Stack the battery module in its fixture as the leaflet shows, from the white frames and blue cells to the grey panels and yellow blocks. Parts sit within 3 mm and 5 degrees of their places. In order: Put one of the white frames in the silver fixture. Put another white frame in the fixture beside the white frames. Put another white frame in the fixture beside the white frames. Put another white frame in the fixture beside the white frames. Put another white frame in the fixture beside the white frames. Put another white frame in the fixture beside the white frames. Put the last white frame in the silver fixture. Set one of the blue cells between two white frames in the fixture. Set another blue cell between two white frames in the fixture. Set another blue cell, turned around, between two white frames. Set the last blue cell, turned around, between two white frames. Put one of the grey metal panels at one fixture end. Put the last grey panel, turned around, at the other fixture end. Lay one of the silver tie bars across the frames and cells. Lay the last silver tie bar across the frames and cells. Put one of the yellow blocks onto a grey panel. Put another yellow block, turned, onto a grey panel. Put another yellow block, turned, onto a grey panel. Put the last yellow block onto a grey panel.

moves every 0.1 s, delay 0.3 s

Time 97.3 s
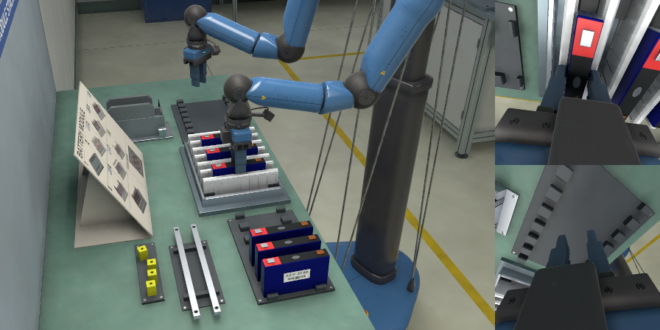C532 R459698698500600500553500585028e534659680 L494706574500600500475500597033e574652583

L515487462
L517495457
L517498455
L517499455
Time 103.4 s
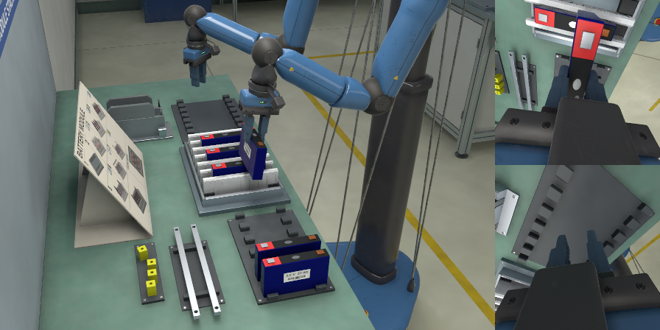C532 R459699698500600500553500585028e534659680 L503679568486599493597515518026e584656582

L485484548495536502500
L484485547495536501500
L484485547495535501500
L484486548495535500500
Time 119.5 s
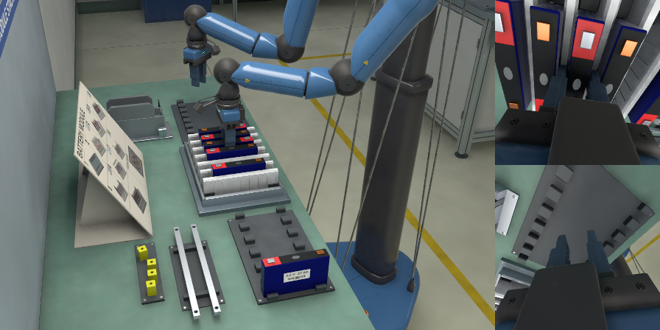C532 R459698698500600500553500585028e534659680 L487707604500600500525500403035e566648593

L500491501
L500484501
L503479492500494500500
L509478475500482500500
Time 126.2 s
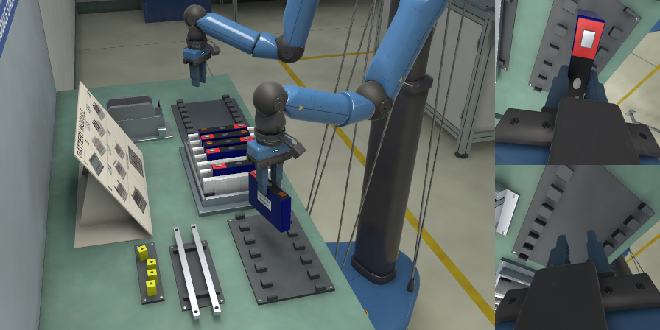C532 R459698697500600500553500585028e534659680 L512689525501600497589501545026e578651566

L489486543497536504500
L489485542497535503500
L489485542496535503500
L488486542496535503500
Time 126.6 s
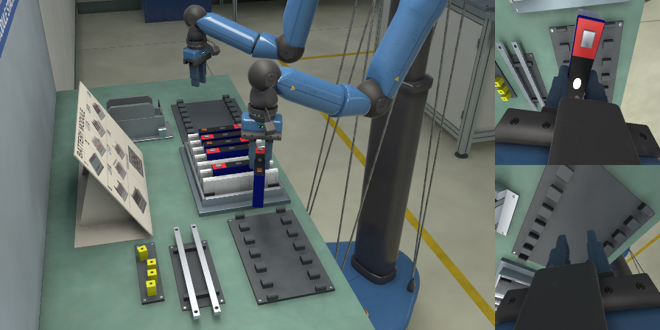C532 R459699697500600500553500585028e534659680 L507684544495600493599504490026e580654574

L488486542497536503500
L487487542497536502500
L487488541497535501500
L487499536498531499500
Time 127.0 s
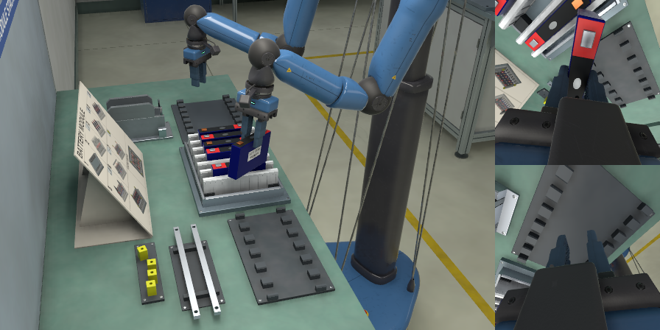C532 R459698698500600500553500585028e534659680 L502679563487599493579506439026e581655581

L487517527499523494500
L490525517499514492500
L494520507500506494500
L498512501
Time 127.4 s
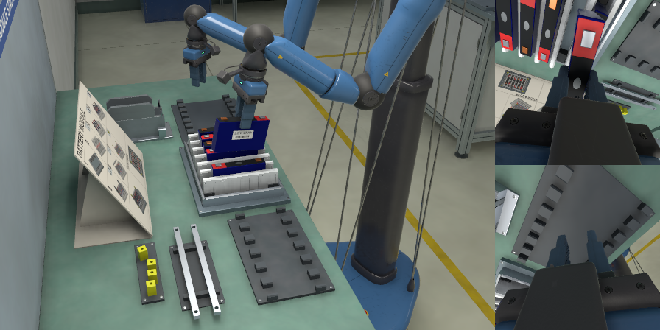C532 R459698698500600500553500585028e534659680 L496676580483599497537503407026e578654585

hold
L502497499500500500500
hold
hold
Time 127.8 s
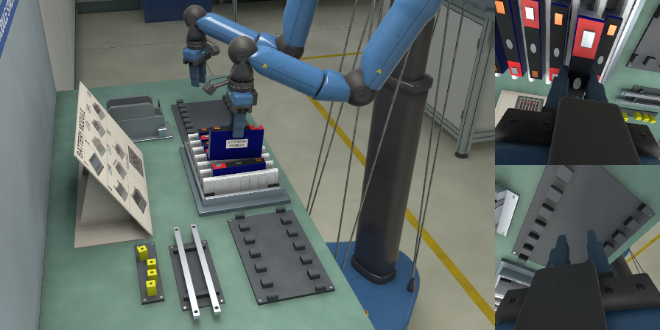C532 R459699698500600500553500585028e534659680 L493686585492600498524500403026e574652587

hold
L499502500
L500507500
L501512501
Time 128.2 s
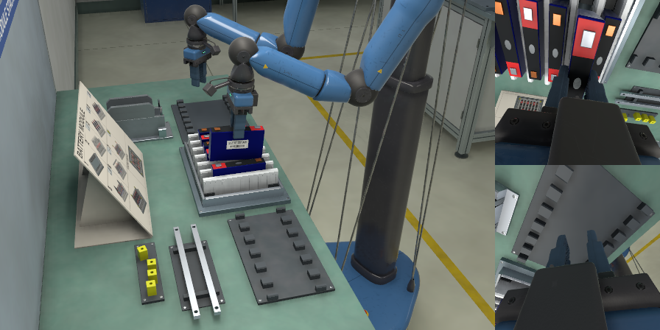C532 R459698698500600500553500585028e534659680 L493686585492600498524500403026e574652586

L501514501
L501516500
L501516500
L501512501
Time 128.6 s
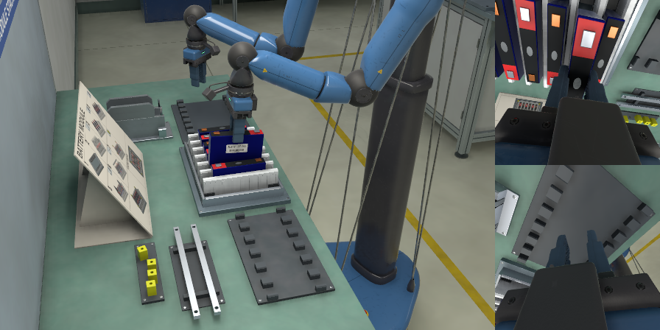C532 R459699698500600500553500585028e534659680 L493690585492600498524500403026e575652586

L501508501
L502506501
L503505501500500500500
L501507501500500498500
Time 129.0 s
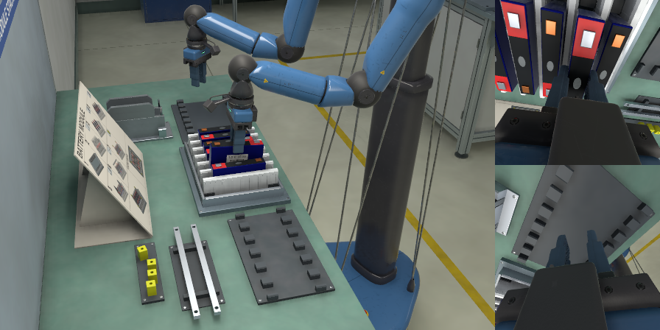C532 R459699698500600500553500585028e534659680 L493698585492600498524500403026e577653586

L498510500501500496500
L497511499502500495500
L497510499502500495500
L498505500
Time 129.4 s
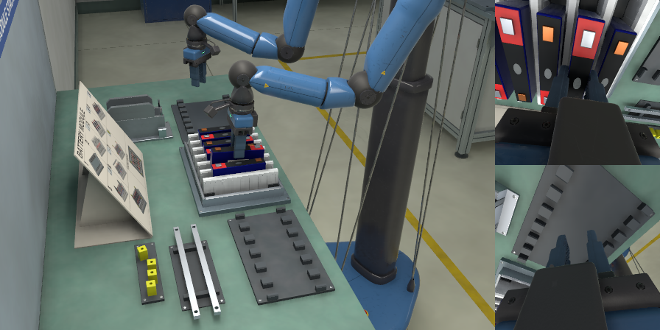C532 R459698698500600500553500585028e534659680 L493702585493600498524500403026e577653587

hold
hold
hold
L500497500
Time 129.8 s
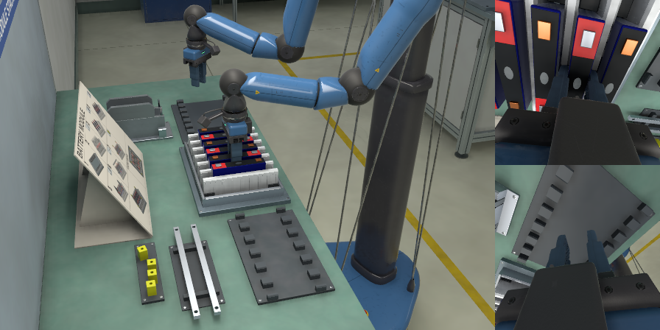C532 R459699698500600500553500585028e534659680 L492707584500600500525500403026e572651586

hold
hold
hold
R501499500500500500496 L500500500500500500510
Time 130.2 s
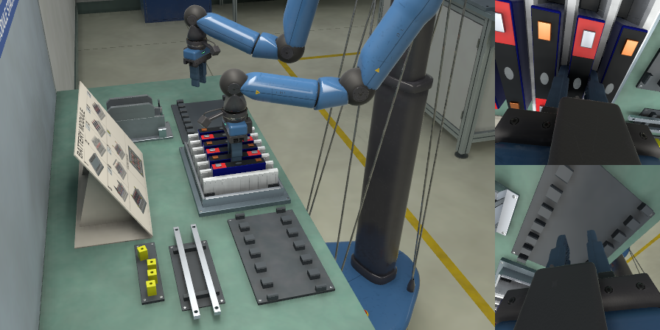C532 R459699698500600500553500585028e534659680 L492707584500600500524500403026e572651586

L500500500500500500507
R500500500
hold
L501500500
R497499497500499500500 L501498500
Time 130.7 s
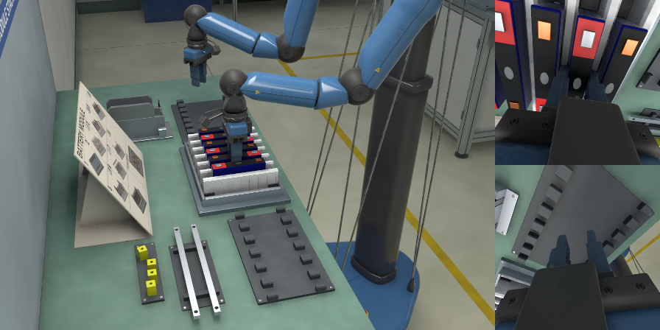C532 R459698698500600500553500585024e534659680 L492707584500600500524500403034e571651586

R492498493500496500500 L501495501
R483496485500492500500 L501488501
R473494476500488500500 L502481499
R467493471500486500500 L511479490500494499500
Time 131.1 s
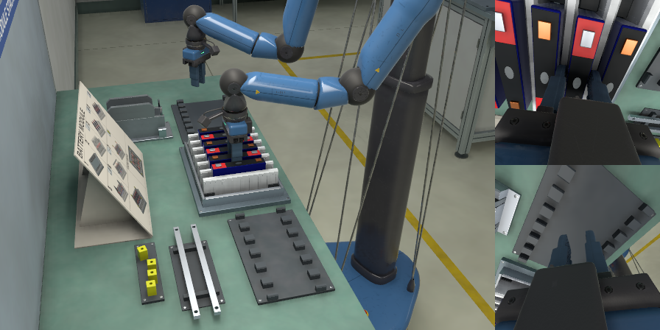C532 R458698697500600500552500586024e534659680 L492706584500600500524500403033e572651586

R465493469500484501500 L525481479500487499500
R464492468499483501500 L535488470500482500500
R464491467499483500500 L540496466500480500500
R465491468500484500500 L543501466500479500500
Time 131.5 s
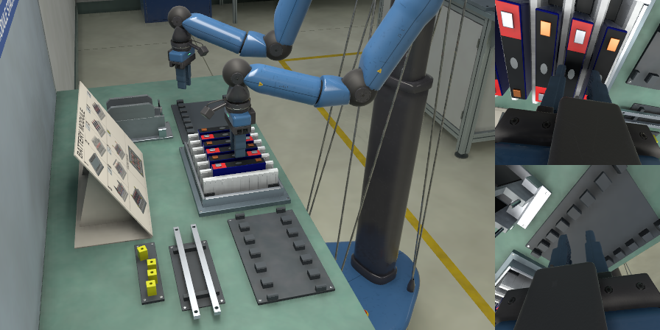C532 R445696686500600500535499594024e524657679 L495698582500600500531500405033e573652585

R465492468500484501500 L542502466500479499500
R463493468500484501500 L542501466500479499500
R463493468500484500500 L541501466500479499500
R465493470499484500500 L541502466500479499500
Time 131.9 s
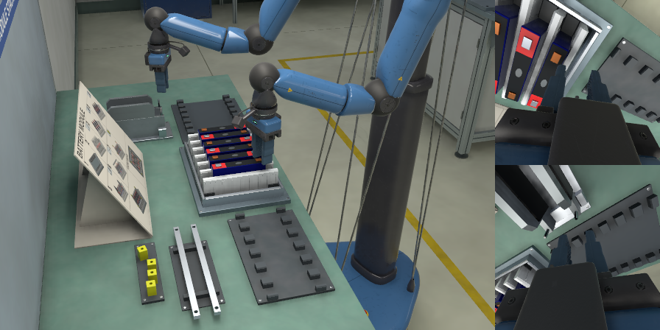C532 R429693672501600500509500600024e509650675 L513696567499600500558501418033e587657582

R469493473499485501500 L541502465499479499500
R477494480500489501500 L542502465499479500500
R486496487500494501500 L542501466500479500500
R493497494500497501500 L543501466500479499500
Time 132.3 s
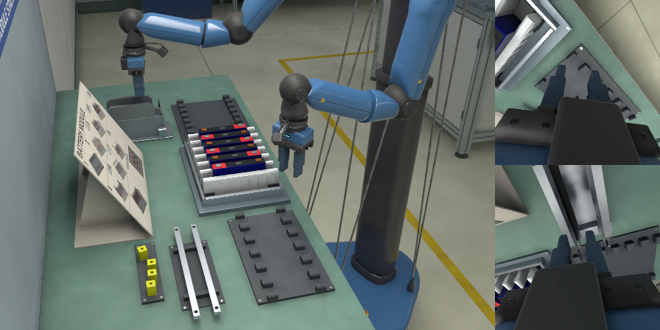C532 R412690657501600500482500598024e491637667 L533697550500600500583500444033e602660582

L542501466499479499500
R500500500 L541501466499479499500
L541501466499479499500
L542502466500479499500
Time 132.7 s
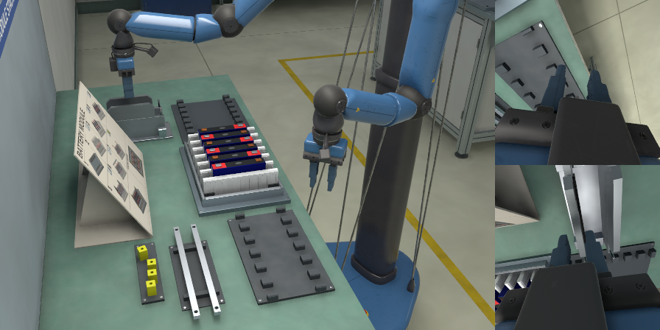C532 R408688653500600500476500597024e487633665 L549697536499600501595501469033e608661584

L541502465500479499500
L541501465499479499500
L542501465499479499500
L542501465500479499500
